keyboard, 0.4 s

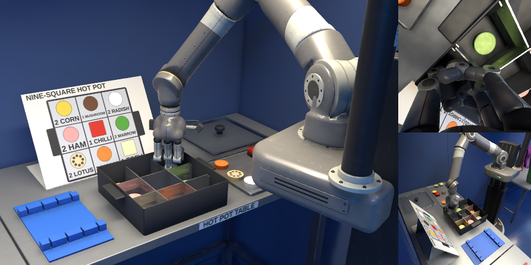R -74 670 1329, 0 100 -2, -15 -2 -99, 50, tips 0 -59 186, 30 -26 118, 0 15 190, -30 -25 119. Base. Camera 725, 1 38 92, 100 -3 0

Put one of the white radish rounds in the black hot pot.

> f13 s1 x15
